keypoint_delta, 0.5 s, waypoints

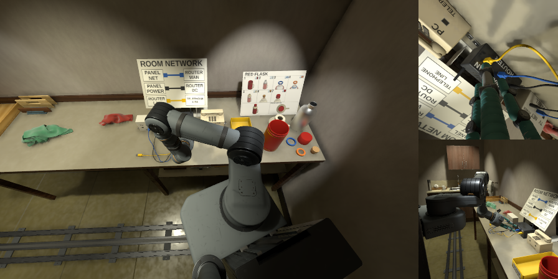R -135 805 588, -3 54 84, 1 84 -54, 34. Base. Camera 897, 0 84 55, 100 0 0

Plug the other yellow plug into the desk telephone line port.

R469499473377497460408498471 B500500500
